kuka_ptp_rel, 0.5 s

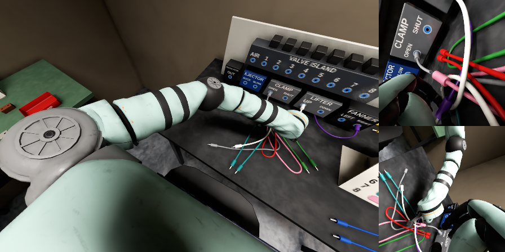R joints 17 143 -15 131 -12 35 78, 363 -272 292, 33 -8 -94, 25 97 0, 13, tips 14 22 90, 14 58 91, 5 36 62. L joints 85 -1 -91 57 76 -104 119, 523 -67 15, 1 34 -94, -99 -13 -5, 3, tips 15 -27 90, 15 -48 92, 5 -38 53. Torso joints 279. Base. Head 30 56. Camera 98 33 539, 41 28 -87, 50 -87 -5

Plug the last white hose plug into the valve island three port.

R: GRIP(12.8)
L: PTP_REL {A1 -0.04, A2 -0.26, A3 0.00, A4 -0.40, A5 -0.09, A6 0.17, A7 -0.17}
L: GRIP(0.0)
